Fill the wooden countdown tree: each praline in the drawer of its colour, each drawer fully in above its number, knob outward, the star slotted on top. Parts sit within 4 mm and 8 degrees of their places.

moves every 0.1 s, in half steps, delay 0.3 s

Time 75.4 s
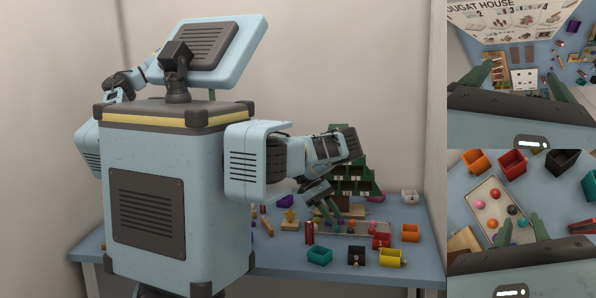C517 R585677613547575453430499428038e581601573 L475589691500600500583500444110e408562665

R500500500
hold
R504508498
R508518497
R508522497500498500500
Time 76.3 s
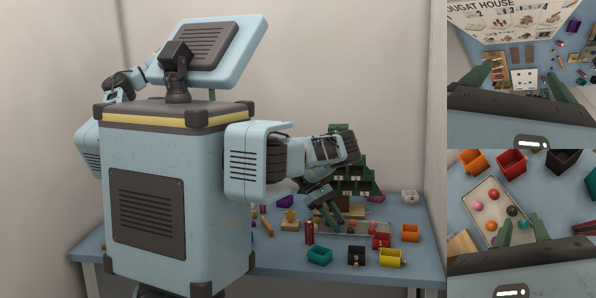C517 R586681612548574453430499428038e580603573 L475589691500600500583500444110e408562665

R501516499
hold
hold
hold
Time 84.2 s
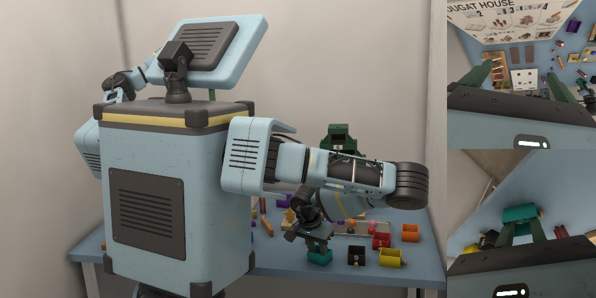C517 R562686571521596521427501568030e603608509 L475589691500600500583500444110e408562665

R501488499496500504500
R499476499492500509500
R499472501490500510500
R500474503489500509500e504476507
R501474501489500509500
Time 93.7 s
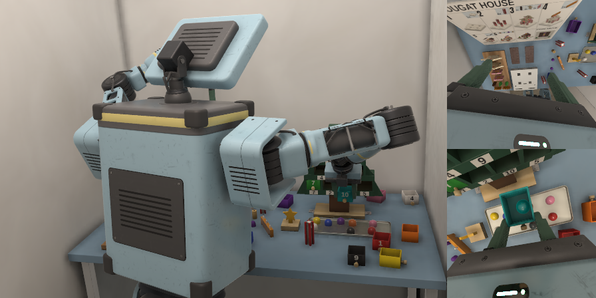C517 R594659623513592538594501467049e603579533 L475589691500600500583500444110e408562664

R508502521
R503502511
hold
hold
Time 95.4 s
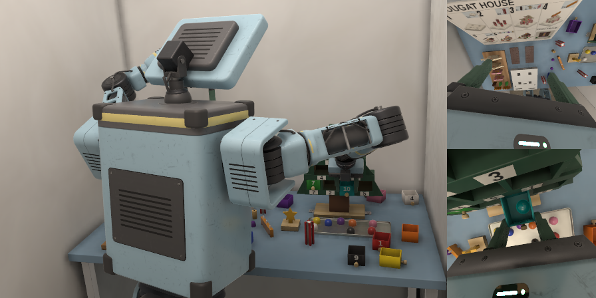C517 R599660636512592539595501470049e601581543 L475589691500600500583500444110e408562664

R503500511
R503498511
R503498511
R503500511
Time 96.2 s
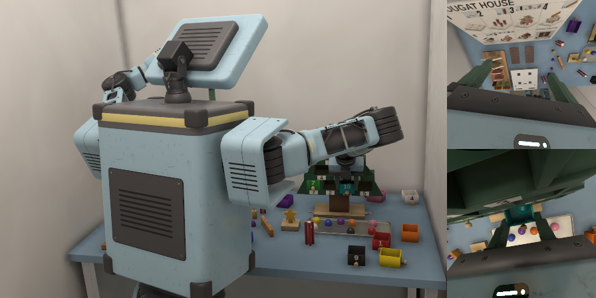C517 R600660640512592539595501470049e599582547 L475589691500600500583500444110e408562664

R504502507
hold
hold
R501502499499502501514
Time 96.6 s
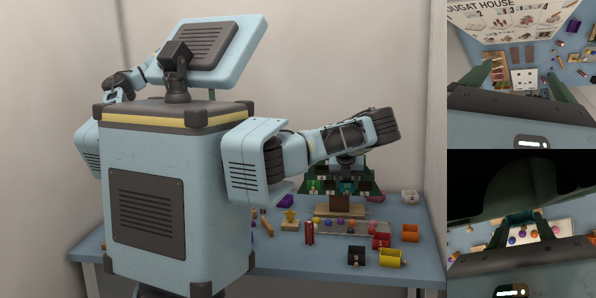C517 R601660643512591539595501470049e598583549 L475589691500600500583500444110e408562664

R501502499499502501507
hold
R500500500
R500498500501500499500
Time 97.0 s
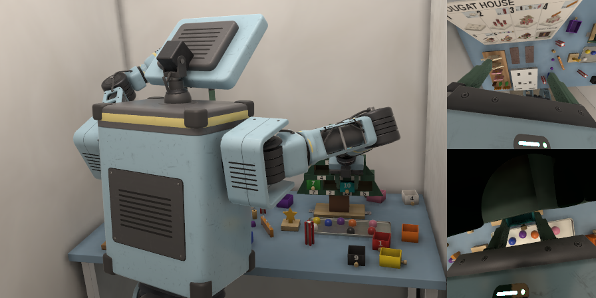C517 R601660643511592538595501469056e598583550 L475589691500600500583500444110e408562664

R498500496503498497500
R498502490507498496500e507490484
R498502487508498497500
R495502487510498498500
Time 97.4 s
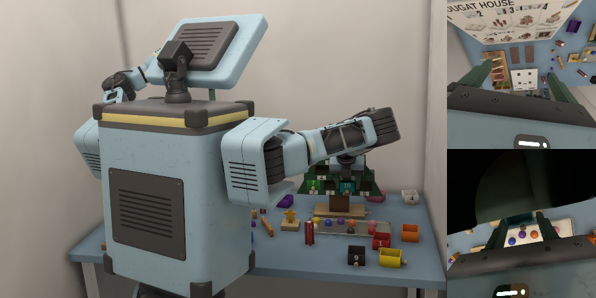C517 R601660642512591539595500470056e598583549 L475589691500600500583500444110e408562664

R495502490510498498500
R497504489508500497500
R497504489508500497500
R495504490508498497500
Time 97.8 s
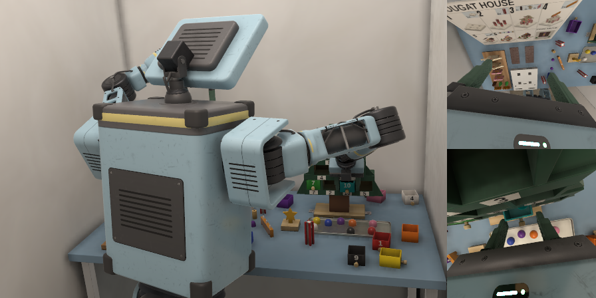C517 R600661640514588546596500471056e600582544 L475589691500600500583500444110e408562665

R497502494507498498500
hold
R500500500500500500500
hold
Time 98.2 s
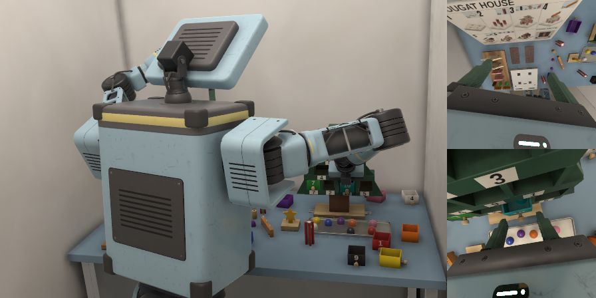C517 R599662638515585551596500472056e602583541 L475589691500600500583500444110e408562665

R500500500500500500495
hold
hold
R500500500500500500495
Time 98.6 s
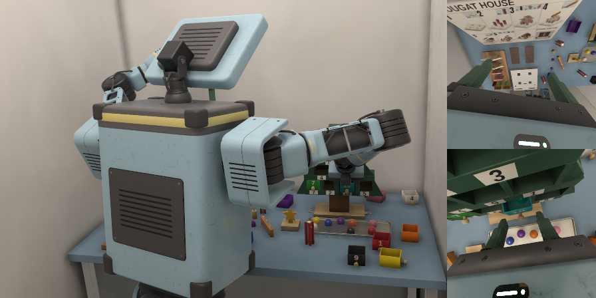C517 R599662638515585551596500472056e602583541 L475589691500600500583500444110e408562665

hold
R500500500500500500495
hold
R500500500500500500495
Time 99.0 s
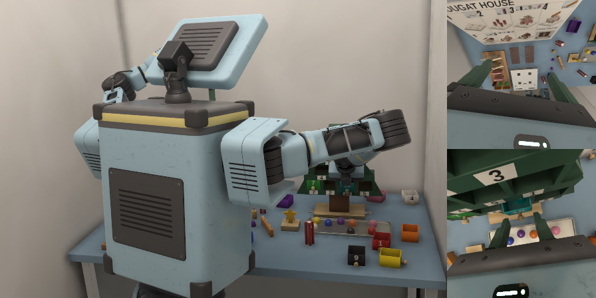C517 R600662638515585551596500472046e602583541 L475589691500600500583500444110e408562665

hold
R500500500500500500495
hold
R500500500500500500495
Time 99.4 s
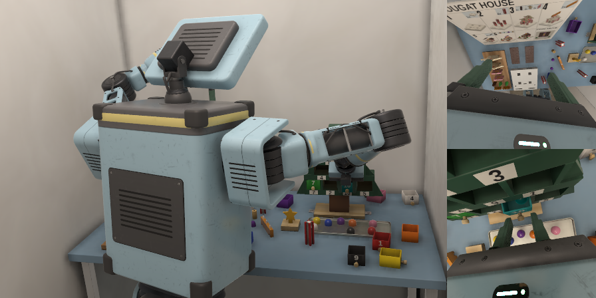C517 R600662638515585551596500472036e602583540 L475589691500600500583500444110e408562665

hold
R500500500500500500496
hold
hold
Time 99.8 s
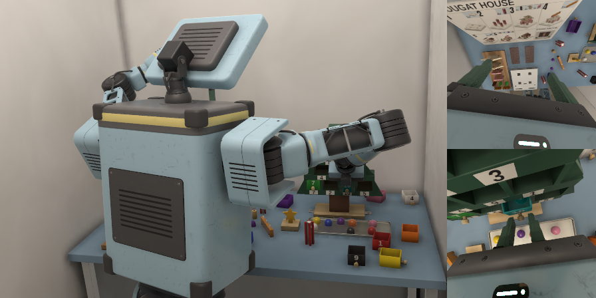C517 R600662638515585551596500472026e602583540 L475589691500600500583500444110e408562665

hold
R502500504
R503500508
R505500510
R503500508
R503500508
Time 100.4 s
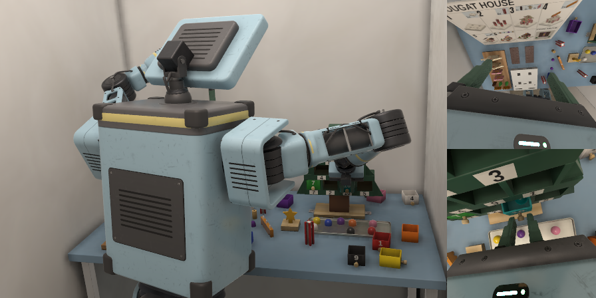C517 R600662638515585551596500472022e601583541 L475589691500600500583500444110e408562665

R502500510
R502502510
R500502508
R500500508
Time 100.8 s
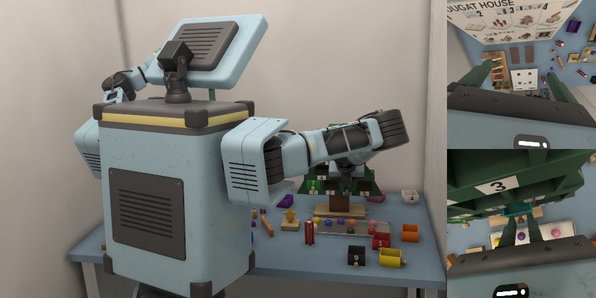C517 R601661640515585551596500472022e601583543 L475589691500600500583500444110e408562665

R502500507
R503500506
R502502504
R500502506
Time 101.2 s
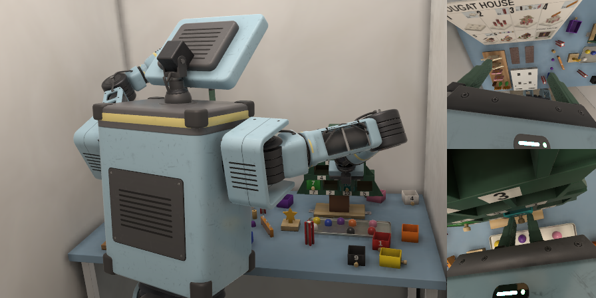C517 R601662642515585551596500472022e600583545 L475589691500600500583500444110e408562665

hold
R502500504
R502500504
R502498504
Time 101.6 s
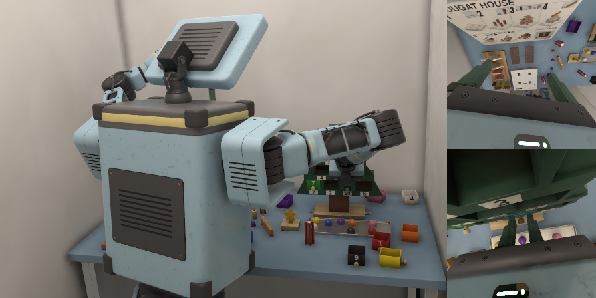C517 R601662643515585551596500472022e600584545 L475589691500600500583500444110e408562665

hold
R502498504
hold
hold
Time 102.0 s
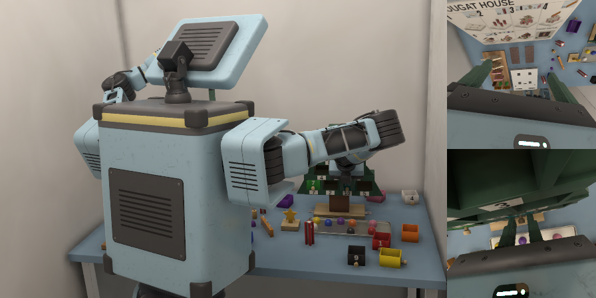C517 R601662644515585550596500472022e600584546 L475589691500600500583500444110e408562665

R497498489500500500514
R489498471
R487504449496500502500
R488508440490500502500
R491518442482500505500e505488483
R493528446471502508500
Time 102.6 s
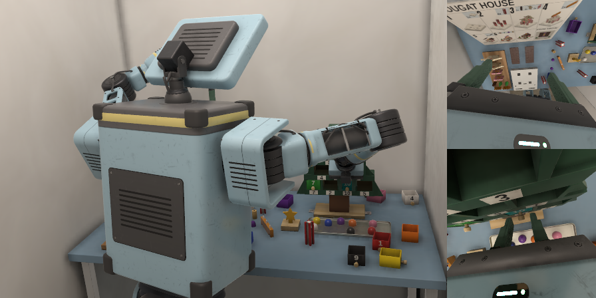C517 R599662640515585550596500472036e602583541 L475589691500600500583500444110e408562665

R493536446465502511500
R493538446465500511500
R494536448466500509500
R493532455468500508500
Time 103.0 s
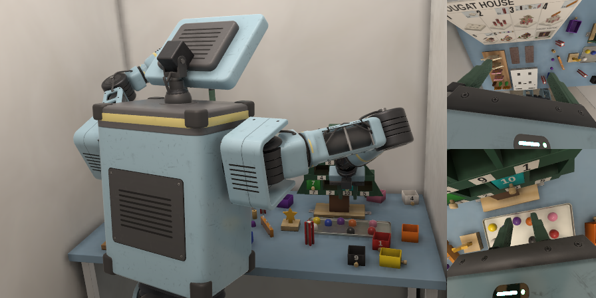C517 R598666627511593535596500471036e602581539 L475589691500600500583500444110e408562665

R493528461473500508500
R493526466478502506500
R498520473482502505500
R498514479487500505500
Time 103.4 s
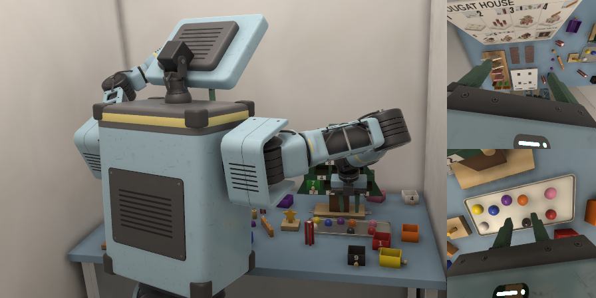C517 R596674617504599512596500472036e601584542 L475589691500600500583500444110e408562665

hold
R500502497497500500500
R500500500
hold
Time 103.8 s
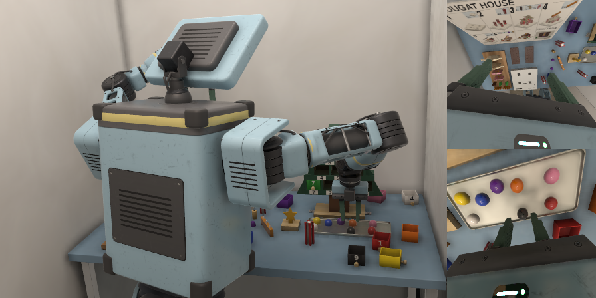C517 R595678611500600501596500471036e601585543 L475589691500600500583500444110e408562665

hold
hold
R500510500
R500522500
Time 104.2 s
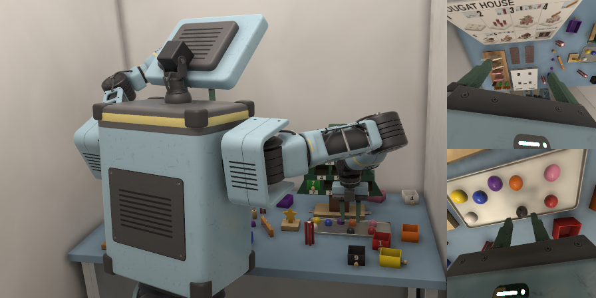C517 R595678611500600500596500471036e601585544 L475589691500600500583500444110e408562665

R500528500
R500526500
R500524500
R503524500
R504522498
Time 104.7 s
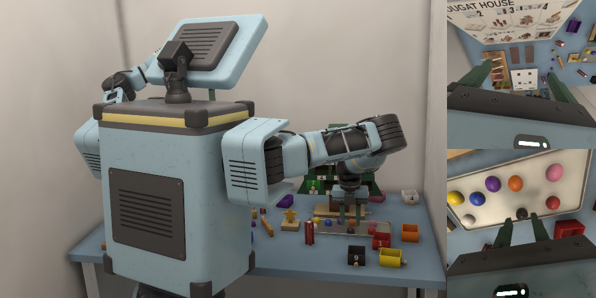C517 R595682611500600500596500471036e600588545 L475589691500600500583500444110e408562665

R501518499
R501510499
R500504500
R500500500
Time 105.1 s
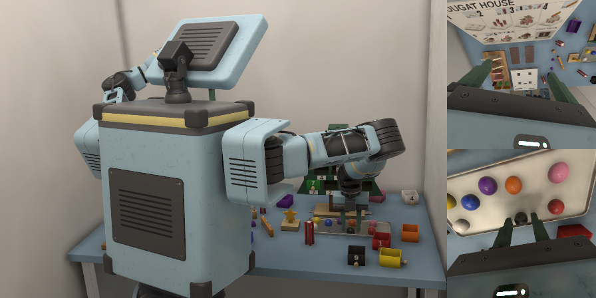C517 R596687611500600500596500471036e600591546 L475589691500600500583500444110e408562665

hold
R500500500500500500497
hold
hold
R500500500500500500497
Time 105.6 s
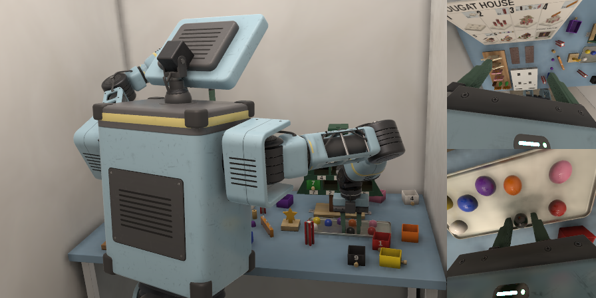C517 R596688611500600500596500471036e600591546 L475589691500600500583500444110e408562665

hold
R500500500500500500497
hold
R500500500500500500497
